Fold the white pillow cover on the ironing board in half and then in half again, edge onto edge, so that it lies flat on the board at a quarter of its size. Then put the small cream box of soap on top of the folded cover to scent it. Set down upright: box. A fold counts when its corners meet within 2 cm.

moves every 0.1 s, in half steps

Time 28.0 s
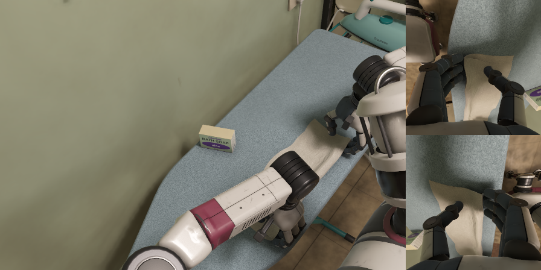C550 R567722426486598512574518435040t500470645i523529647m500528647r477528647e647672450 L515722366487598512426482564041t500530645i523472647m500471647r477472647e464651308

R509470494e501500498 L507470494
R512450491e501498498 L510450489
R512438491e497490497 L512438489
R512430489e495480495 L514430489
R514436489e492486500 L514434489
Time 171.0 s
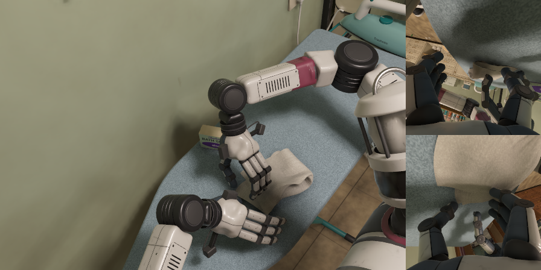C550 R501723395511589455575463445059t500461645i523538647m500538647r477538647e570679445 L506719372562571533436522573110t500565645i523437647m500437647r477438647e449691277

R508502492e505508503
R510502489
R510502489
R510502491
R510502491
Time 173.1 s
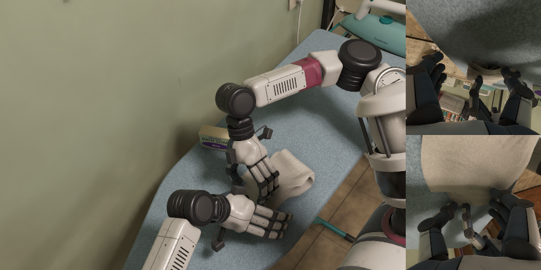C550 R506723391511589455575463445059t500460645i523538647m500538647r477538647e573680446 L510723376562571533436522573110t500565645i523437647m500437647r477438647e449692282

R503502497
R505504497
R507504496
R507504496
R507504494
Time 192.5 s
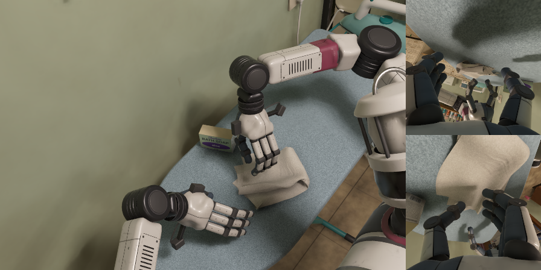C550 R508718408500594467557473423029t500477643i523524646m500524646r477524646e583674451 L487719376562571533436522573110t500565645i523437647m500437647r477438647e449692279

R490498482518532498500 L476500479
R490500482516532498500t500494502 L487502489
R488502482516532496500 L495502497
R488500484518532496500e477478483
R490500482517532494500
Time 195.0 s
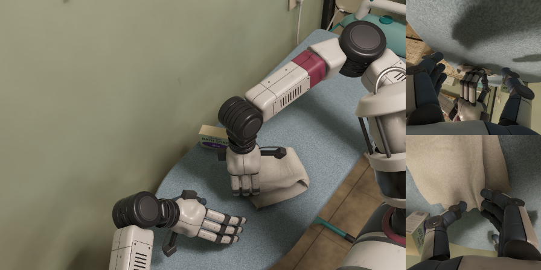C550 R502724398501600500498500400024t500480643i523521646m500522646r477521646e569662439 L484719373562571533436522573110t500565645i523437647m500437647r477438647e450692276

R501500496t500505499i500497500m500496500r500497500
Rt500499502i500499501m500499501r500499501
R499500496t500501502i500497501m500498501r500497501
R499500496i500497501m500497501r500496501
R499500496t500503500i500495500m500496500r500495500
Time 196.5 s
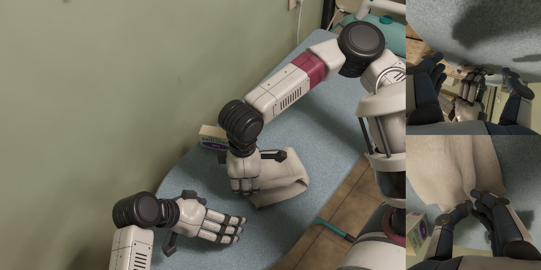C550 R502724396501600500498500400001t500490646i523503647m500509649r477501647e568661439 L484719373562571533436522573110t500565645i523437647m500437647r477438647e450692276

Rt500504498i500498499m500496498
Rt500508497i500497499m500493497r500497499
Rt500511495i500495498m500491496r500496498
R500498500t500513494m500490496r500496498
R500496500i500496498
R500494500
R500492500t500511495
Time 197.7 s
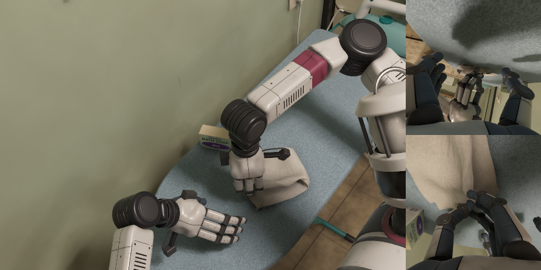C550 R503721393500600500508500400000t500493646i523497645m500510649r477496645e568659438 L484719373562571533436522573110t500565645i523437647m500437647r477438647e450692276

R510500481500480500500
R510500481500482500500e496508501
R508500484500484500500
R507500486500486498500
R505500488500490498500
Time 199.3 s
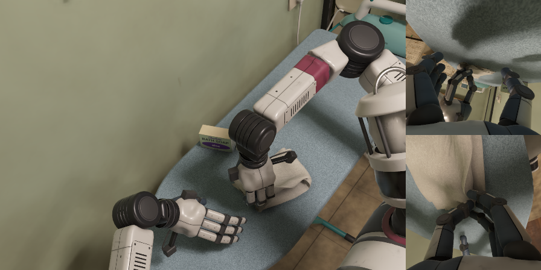C550 R507721386501600500531500405000t500493646i523497645m500510649r477496645e567660437 L484719373562571533436522573110t500565645i523437647m500437647r477438647e450692276

R506500484500488500500
R505500486500490500500
R504500489500492500500
R503500493500494500500
hold
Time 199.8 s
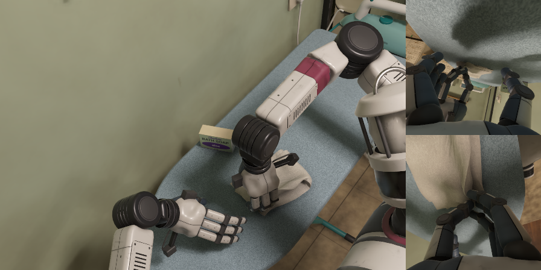C550 R508721382501600500540500408000t500493646i523497645m500510649r477496645e566659436 L484719373562571533436522573110t500565645i523437647m500437647r477438647e450692276

hold
hold
R499500504500504500500
R496500511500506500500
R495500515500510500500
R496502517500512500500
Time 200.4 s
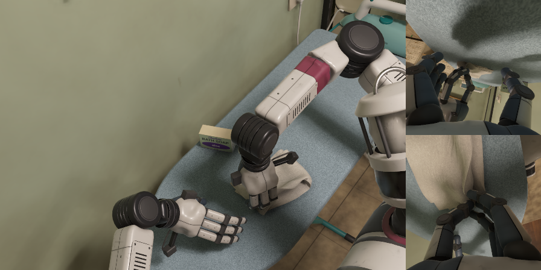C550 R508721384501600500537500407000t500493646i523497645m500510649r477496645e567659437 L484719373562571533436522573110t500565645i523437647m500437647r477438647e450692276

R494500518500512500500
R494500518500510500500
R495500515500510500500e504508507
R497500513500508500500
hold
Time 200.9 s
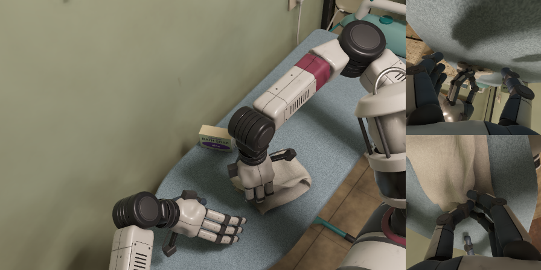C550 R507721388501600500528500404000t500493646i523497645m500510649r477496645e568661438 L484719373562571533436522573110t500565645i523437647m500437647r477438647e449692276

hold
hold
R500502500
L500500502500502500500
R500500500500502500500 L502500501500508500500
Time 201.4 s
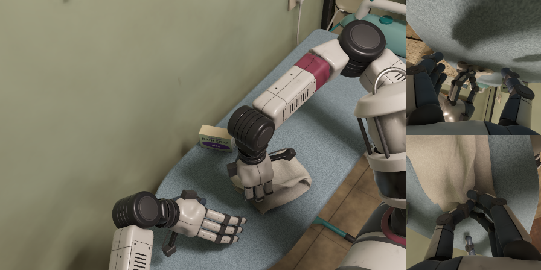C550 R506721389501600500528500404000t500493646i523497645m500510649r477496645e568660438 L484719373562571533436522574110t500565645i523437647m500437647r477438647e449692276

R500500502 L503502503500514500500
R501500504 L506504507500520498500
R501500506500502500500 L507504511500526498500
R503500505 L509504510500530500500
R503500505500504500500 L509504510500532500500
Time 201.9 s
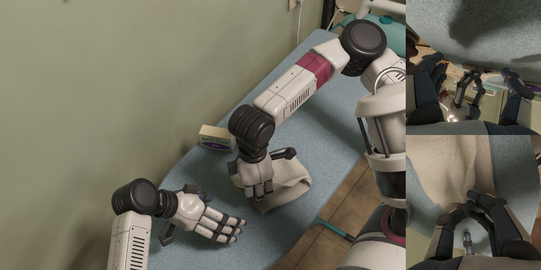C550 R507721390501600500526500403000t500493646i523497645m500510649r477496645e569660439 L486720375568570520452523585110t500565645i523437647m500437647r477438647e449692285

R503500505 L509506510500532500500
R503500505500504500500 L509506510500532500500
R503500505 L511504510502534500500
R503498505500502500500 L511504510502534500500e511506557
R501500506500502500500 L511504510500532500500e513506556
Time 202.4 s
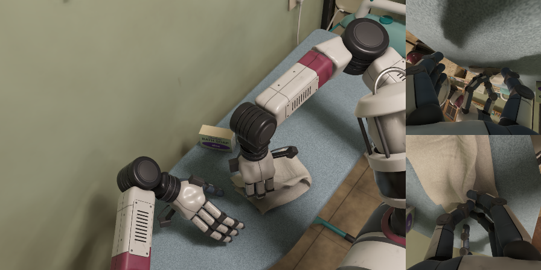C550 R508721391500600500523500403000t500493646i523497645m500510649r477496645e570660440 L488721377571570499480522596110t500565645i523437647m500437647r477437647e451693299

R501500504500504500500 L509506510500532500500
R501500504 L509506510500528500500
R503500503500502500500 L508504508500524500500
L508502506500518502500
R500500502 L505500505500514502500
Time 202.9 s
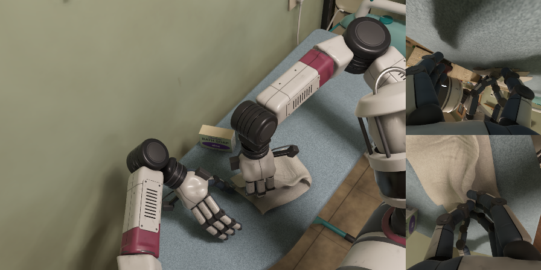C550 R508721392500600500521500402000t500493646i523497645m500510649r477496645e571660440 L491722379569570482504522598110t500565645i523437647m500437647r477437647e455693311

hold
hold
hold
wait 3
L501504504
L503506505
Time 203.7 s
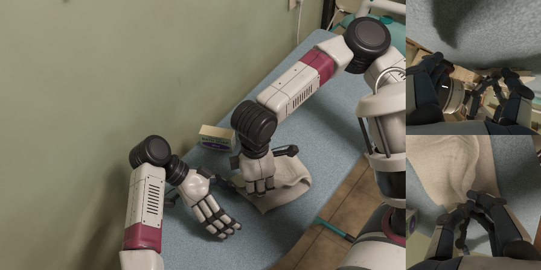C550 R508721392500600500521500402000t500493646i523497645m500510649r477496645e571660440 L491722379568570480507522597110t500565645i523437647m500437647r477437647e455693313

L505506505
L503506503
L502506501
hold
L500504500
hold
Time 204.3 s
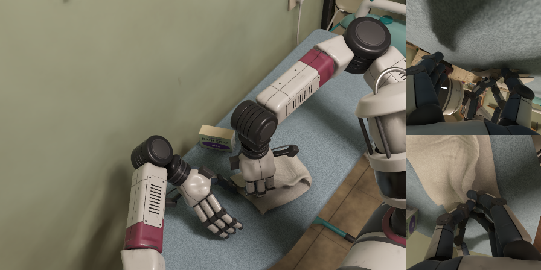C550 R508721392500600500521500402000t500493646i523497645m500510649r477496645e571660440 L492723380568570480507521598109t500564645i523437647m500437647r477437647e456693313

hold
L499504502
L497504507t500501500
L498504509
L498504509t500503500
L498504509
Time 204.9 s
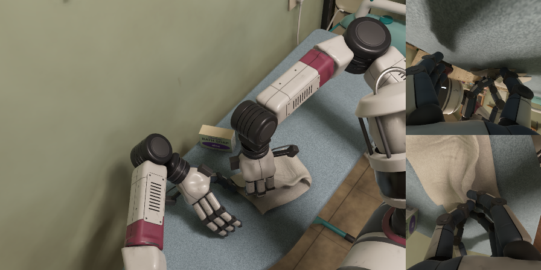C550 R508721392500600500521500402000t500493646i523497645m500510649r477496645e571660440 L491723382568570480507521598107t500562645i523437647m500437647r477437647e456693315

L498504509t500504500
L498504509t500505499
L498504509
Lt500506499
hold
Lt500506499
hold
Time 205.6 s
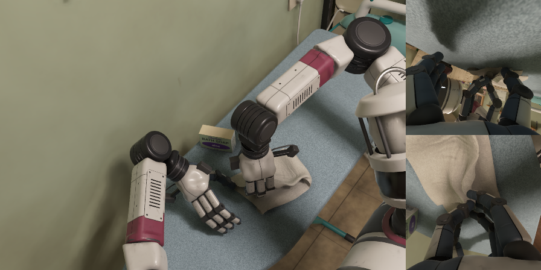C550 R508721392500600500521500402000t500493646i523497645m500510649r477496645e571660440 L491723383568570480507521598110t500565645i523437647m500437647r477437647e457693316

Lt500505498
L500500500
L500496500
L500492498
L501490496t500498500
L505492488t500497501
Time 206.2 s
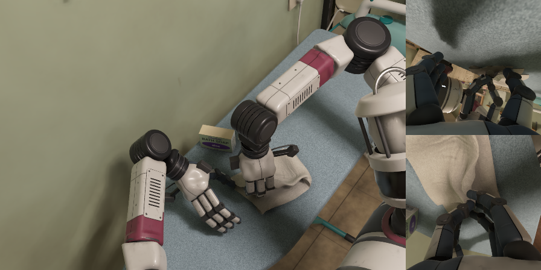C550 R508721392500600500521500402000t500493646i523497645m500510649r477496645e571660440 L491722383568570480507522597113t500568644i523437647m500437647r477437647e457692316

R500500500 L508496484t500497501
L509502486
L510504489
L507508494t500499500
L501508498
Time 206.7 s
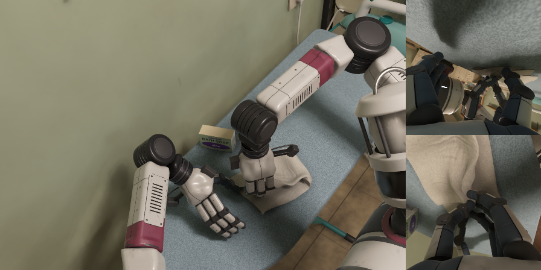C550 R508721392500600500521500402000t500493646i523497645m500510649r477496645e571660440 L493723380568570480506522597110t500565645i523437647m500437647r477437647e456692313

L500508500
hold
hold
L500502500
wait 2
L500504500t500500501
Le501510504
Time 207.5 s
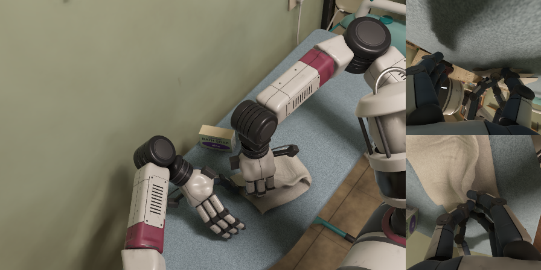C550 R508721392500600500521500402000t500493646i523497645m500510649r477496645e571660440 L493723380568570480507521597110t500565645i523437647m500437647r477437647e455693313

L499504504
L497504507
L496504507
L496504507t500503499
L496504509
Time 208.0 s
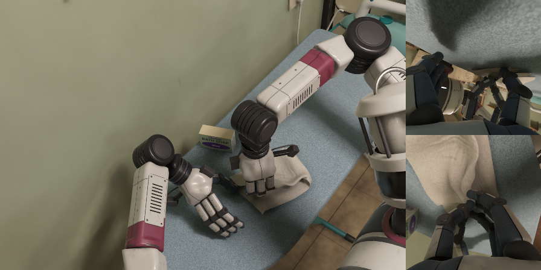C550 R508721392500600500521500402000t500493646i523497645m500510649r477496645e571660440 L492723381568570480507521598107t500562646i523437647m500437647r477437647e456694314

L496504509t500504499
L496504509t500505498
L496504509t500506498
Lt500506498
Lt500506499
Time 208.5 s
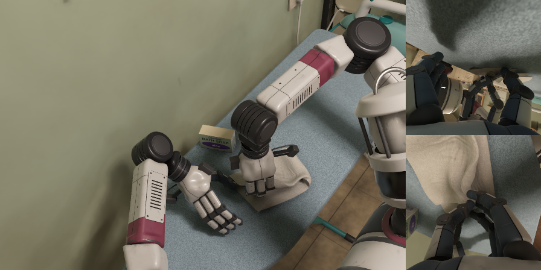C550 R508721392500600500521500402000t500493646i523497645m500510649r477496645e571660440 L492723383568570480507521598109t500564645i523437647m500437647r477437647e457693316

Lt500506499
hold
L499504502
Lt500505499
R500498498
R499494496500496500500
R500490492500494500500 Lt500504499
R499488488500492500500
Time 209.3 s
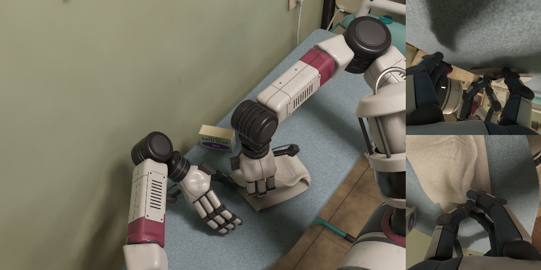C550 R508719391500600500524500403000t500493646i523497645m500510649r477496645e571659440 L491723383568570480507521598110t500565645i523437647m500437647r477437647e457693316

R500492482500486500500
R501496479500482500500
R502498481500482500500 Lt500503499
R502498483500486500500e491506496
R501500485500488500500
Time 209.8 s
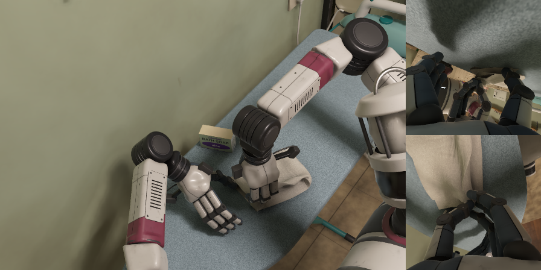C550 R509718386500600500536500407000t500493646i523497645m500510649r477496645e569659438 L491723383568570480507521598110t500565645i523437647m500437647r477437647e457693316

R501502487500490498500
hold
hold
Lt500502500
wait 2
R501504498498498500500
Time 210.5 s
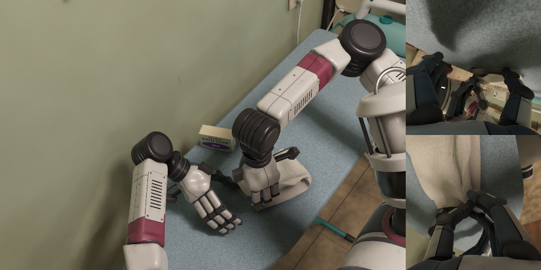C550 R509718384501600500540500408000t500493646i523497645m500510649r477496645e568659437 L491723383568570480507521598110t500565645i523437647m500437647r477437647e457693316

R503508495500494500500
R504512493500494500500
R506512492500494500500
R507512494500492500500
R505510495 Lt500502500
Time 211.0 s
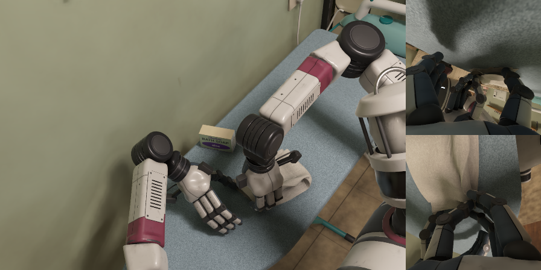C550 R510721383501600500545500411000t500493646i523497645m500510649r477496645e567660437 L491723383568570480507521598110t500565645i523437647m500437647r477437647e457693316

R504508493500496500500t500506497i500503501m500492497r500504501
R504504493t500502498i500506501m500494497r500507501
R504502493t500493500i500515502m500502498r500516502 Lt500501499
R504500493t500498499i500508501m500497497r500509501
R503500493t500491500i500511501m500504498r500512501
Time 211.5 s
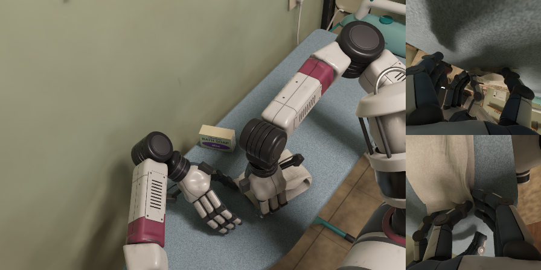C550 R512722381501600500547500412003t500490645i523508646m500511647r477508646e567660437 L491723383568570480507521598110t500565645i523437647m500437647r477437647e457693316

R503500493t500494499i500504500m500502499r500505500
R504500493t500491500i500507500m500506500r500507500
R504500493t500496500r500504500
R503502493t500496500i500506500m500505500r500505500 Lt500501500
R503502493t500498500m500503500
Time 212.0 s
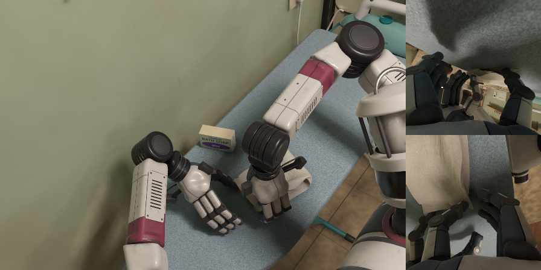C550 R513722378501600500547500412018t500481645i523517647m500517646r477517646e566659436 L491723383568570480507521598110t500565644i523437647m500437647r477437647e457693316

Ri500502500
hold
hold
R500490500t500499500i500501500m500501500r500501500
R499480502498500500500t500497500i500503500m500503500r500503500 Lt500501501
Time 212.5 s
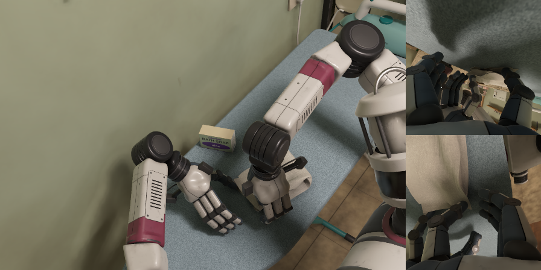C550 R513721378501600500547500412020t500480645i523518647m500518646r477518646e566659436 L491723383568570480507521598110t500565645i523437647m500437647r477437647e457693316

R497476513494496499500t500497500e513506513
R495480524487490499500t500496500i500504500m500504500r500504500
R492486537479484499500t500494500i500506500m500506500r500506500
R488486546475480500500t500496500i500504500m500504500r500504500
R487490550473480498500t500492500i500507500m500507500r500507500
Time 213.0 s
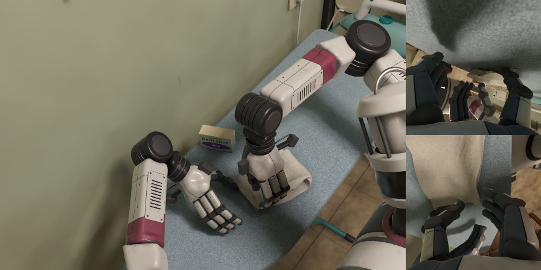C550 R511716385502599486556487418032t500474645i523524647m500524646r477524646e572664442 L491723383568570481507520598110t500565646i523437647m500437647r477437647e457693316

R487494550473480500500t500496500i500504500m500504500r500504500 Lt500501499
R489500550473478500500t500492500i500508500m500508500r500508500
R489504550473478500500t500496500i500504500m500504500r500504500
R488506546475480498500t500492500i500507500m500507500r500507500
R491506539479484499500t500496500i500503500m500503500r500503500e500538508
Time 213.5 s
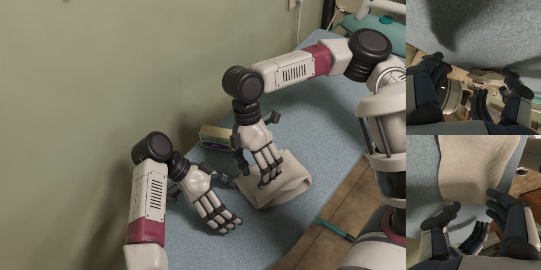C550 R508715398508592461571467438050t500465645i523533647m500533646r477533646e577674448 L491723383568570480507521598110t500565645i523437647m500437647r477437647e457693316

R492506529484488500500t500494500i500506500m500506500r500506500
R495506522488490501500i500504500r500504500
hold
R499500504 Lt500501500
hold
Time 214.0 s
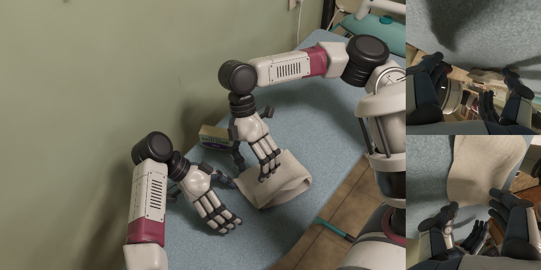C550 R507716402510589455575463444059t500461645i523538647m500538646r477538646e577678449 L491723383568570480507521598110t500565645i523437647m500437647r477437647e457693316

hold
R498510499500500498500
R497516497
R498518499
R500518500 L500504500
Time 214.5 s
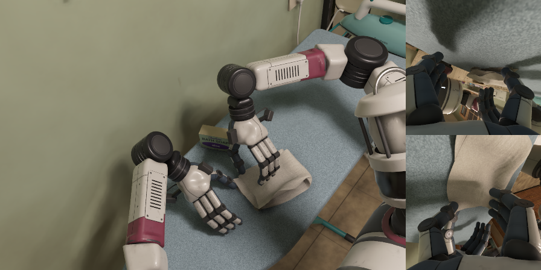C550 R507719402511589455574463444059t500461645i523538647m500538646r477538646e576679449 L491723383568570480507521598110t500565645i523437647m500437647r477437647e457693316

R500516500
R500514500
R498510500 Lt500500499
R498506500 Lt500500499
R500504500 Lt500499500
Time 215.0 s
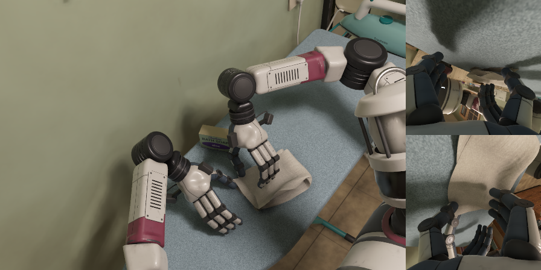C550 R507721402511589455574463444059t500461645i523538647m500538646r477538646e577681449 L491723383568570480507521598110t500565644i523437647m500437647r477437647e457693316

Lt500500501
hold
hold
R499502502
R498504500
R498504499
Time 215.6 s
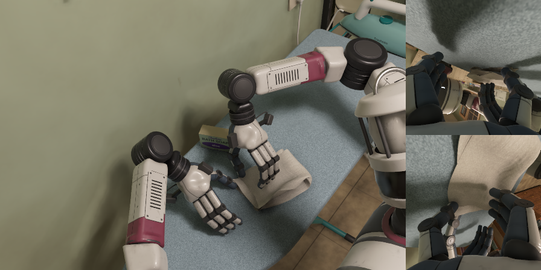C550 R507722402511589455574463444059t500461645i523538647m500538646r477538646e577681449 L491723383568570480507521598110t500565645i523437647m500437647r477437647e457693316

R497502495
R497502495t500499500
R496500493
R496500493
R494502493
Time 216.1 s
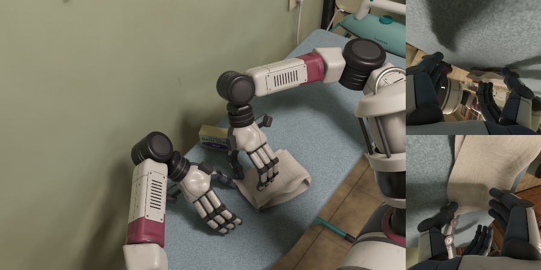C550 R506722400511589455574463444059t500461645i523538647m500538646r477538646e576681448 L491723383568570481507521598110t500565645i523437647m500437647r477437647e457693316

R495502495
R495500495t500499500
R497500495
R497502495
R497502497 Lt500499500
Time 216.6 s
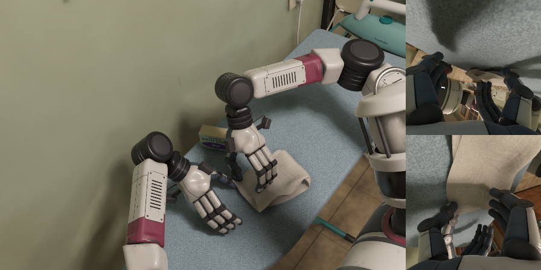C550 R505722399511589455574463444060t500460645i523538647m500538646r477538646e574681448 L491723383568570481507521598110t500565645i523437647m500437647r477437647e457693316

hold
hold
R500500502
R503500505
R506502507
R506502507
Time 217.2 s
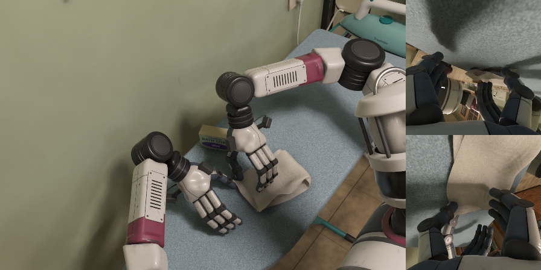C550 R506722399511589455574463444060t500460645i523538647m500538646r477538646e575681448 L491723383568570481507521598110t500565645i523437647m500437647r477437647e457693316

R503502505
R503500505
R503502503
hold
L500500498
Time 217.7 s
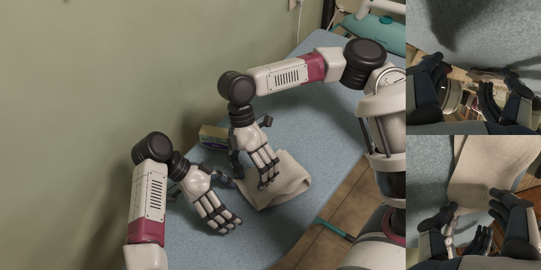C550 R507722400511589455574463444060t500460645i523538647m500538646r477538646e576681449 L491723383568570480507521598110t500565645i523437647m500437647r477437647e457693316

L498494499
L492490494
Rt500500501 L489488490
L487490489t500501500
L487490491
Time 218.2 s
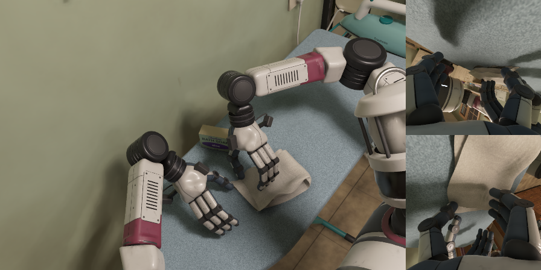C550 R507722400511589455574463444060t500460645i523538647m500538646r477538646e576681449 L489721381568570480506522597109t500564645i523437647m500437647r477437647e456692315

L490494494
L495498497
L500500498
Rt500500499 Lt500499500
R500502500
hold
L500500502
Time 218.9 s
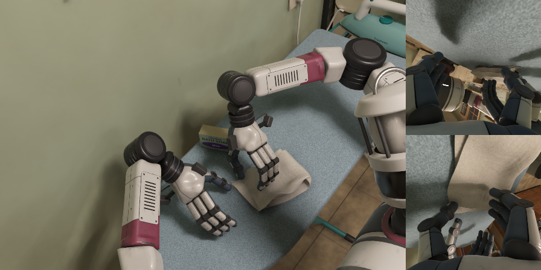C550 R507722400511589455574463444060t500460645i523538647m500538646r477538646e576681449 L488720380568570480507522597110t500565645i523437647m500437647r477437647e456691314

L508504506
L513506511
L515508513
L513508513
L508510508
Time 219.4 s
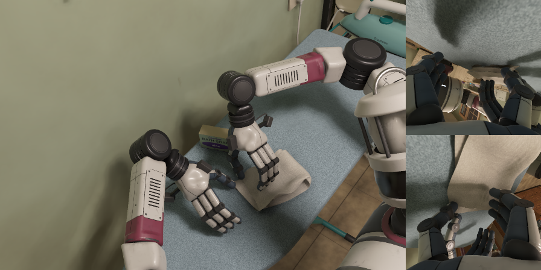C550 R507722400511589455574463444060t500460645i523538647m500538646r477538646e576681448 L491721382568570480507522597109t500564645i523437647m500437647r477437647e457692316

L503510503
L500510500
Rt500499501 L500508500
hold
Lt500501500
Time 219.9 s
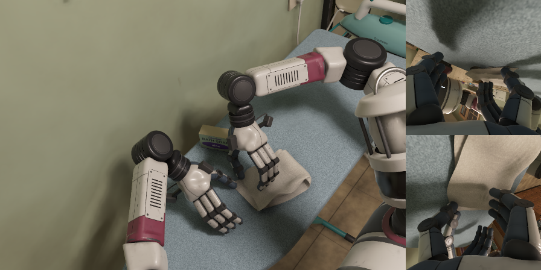C550 R507722400511589455574463444060t500460645i523538647m500538646r477538646e576681448 L492723383568570480507521598109t500564645i523437647m500437647r477437647e457693316

R498502499
R497502497
R497502495
R496502493
R496502493t500499500
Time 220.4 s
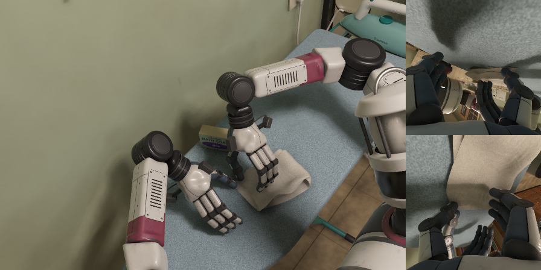C550 R506722399511589455574463444059t500461645i523538647m500538646r477538646e575680448 L492723383568570480507521598110t500565645i523437647m500437647r477437647e457693316

R496502493
R496502493
R496502493
R496502493
R496502493
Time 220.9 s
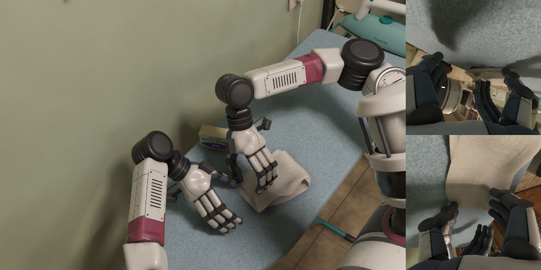C550 R505722398511589455574463444059t500461645i523538647m500538646r477538646e574680448 L492723383568570480507521598110t500565645i523437647m500437647r477437647e457693316

Rt500498500
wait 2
R500498498
R500494498e500504500
R500488500t500498500e498502499
R502482501t500499500
